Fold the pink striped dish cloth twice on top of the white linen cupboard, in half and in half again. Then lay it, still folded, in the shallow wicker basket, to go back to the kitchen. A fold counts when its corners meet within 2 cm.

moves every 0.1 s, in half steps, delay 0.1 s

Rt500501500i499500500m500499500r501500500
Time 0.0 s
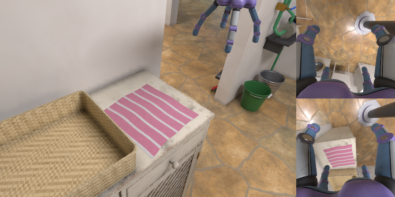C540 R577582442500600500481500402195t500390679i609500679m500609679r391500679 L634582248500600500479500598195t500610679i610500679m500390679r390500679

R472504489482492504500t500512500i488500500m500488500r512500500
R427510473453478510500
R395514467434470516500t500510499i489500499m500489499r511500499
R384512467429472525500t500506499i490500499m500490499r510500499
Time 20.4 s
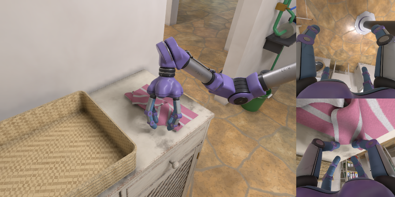C540 R521651394497590456561467428057t500462678i539501679m500539679r461500679 L634582248500600500479500598195t500610679i610500679m500390679r390500679

R507506505t500504500i495500500m500495500r505500500
R507506505t500504500i495500500m500495500r505500500
R507506505t500503501i495500500m500495500r505500500
R507506505500500500500t500503501i495500500m500495500r505500500
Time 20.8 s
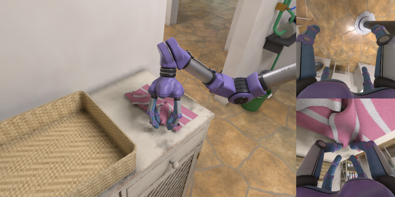C540 R522652395497590456561467428044t500469678i532500679m500533679r467500679 L634582248500600500479500598195t500610679i610500679m500390679r390500679

R507506505t500503501i496500500m500495500r505500500
R507506503t500503501i496499500m500495500r505500500
R507506503t500503501i496499501m500495500r505500500
R507506505t500504501i496499501m500495500r505500500
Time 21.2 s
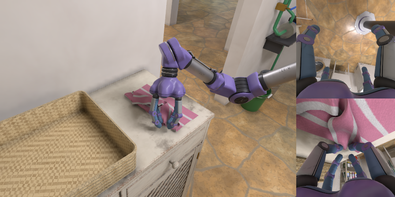C540 R524652396496590456561467428032t500475678i525501678m500527679r473500679 L634582248500600500479500598195t500610679i610500679m500390679r390500679

R509506505t500504501i496500501m500495500r506500500
R509506505t500504501i496500501m500494500r506500500
R507506505t500504501i496500501m500494500r506500500
R507506505t500504500i496500500m500494499r506500499
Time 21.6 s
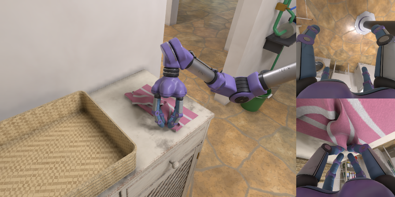C540 R525653397496590456561467428020t500482679i518500678m500521679r479500679 L634582248500600500479500598195t500610679i610500679m500390679r390500679

R507506505t500505500i496499500m500494499r506500499
R507506505t500505500i496499500m500494499r506500499
Rt500504500i496499500m500495500r505500500
Rt500505500i495498500m500495500r505500500
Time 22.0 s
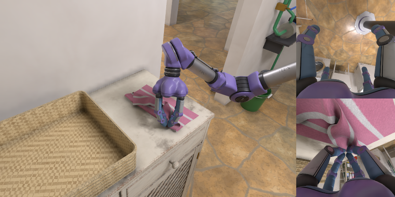C540 R526653398496590456561467428008t500487679i514502679m500515679r485500679 L634582248500600500479500598195t500610679i610500679m500390679r390500679

Rt500501500i499498500m500495500r505500500
Rt500500499m500494499r507500499
R503506499500498500500m500492500r509500500
R508496501499488508500m500491501r509500500
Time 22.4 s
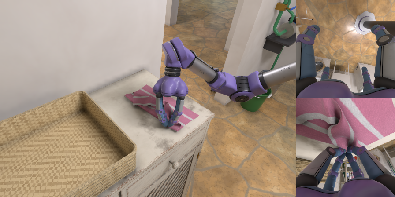C540 R526653398496590456561467428004t500488680i514503680m500512680r488500681 L634582248500600500479500598195t500610679i610500679m500390679r390500679

R515488501497476518500i499498499m500490499r510500498
R523482502496468526500t500511495i486499493m499483489r518501489
R526480504498466529500t500522486i470499480m499468474r534501475
R533484508497464531500t500532477i457500466m499455458r548502459
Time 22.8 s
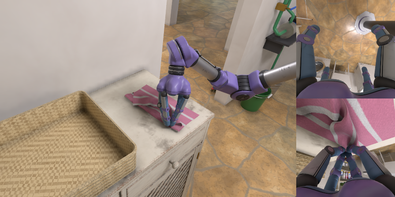C540 R529651398493589454574474438003t500486680i514500680m501509683r491498683 L634582248500600500479500598195t500610679i610500679m500390679r390500679

R535490509495464530500t500533475i455498462m498453456r550501456
R523494507497476518500
R508498501498490506500i456498463
Rt500530478i458498466m499455461r547501461
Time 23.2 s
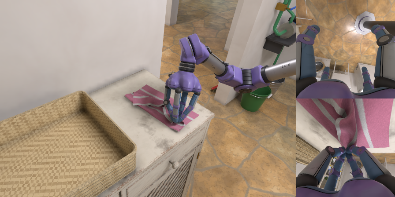C540 R535648399486586451590490458000t500489679i512502678m501508681r492499681 L634582248500600500479500598195t500610679i610500679m500390679r390500679

Rt500525483i465498474m499462470r540501470
Rt500520488i472498482m499469478r532501478
Rt500516491i477498486m499474483r527501483
Rt500516490
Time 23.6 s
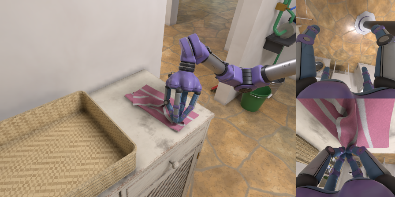C540 R535648399487586450591490459000t500489679i512502679m501509681r492499682 L634582248500600500479500598195t500610679i610500679m500390679r390500679

Rm499474482
hold
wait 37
R518500504499484515500
R535500509498466529500
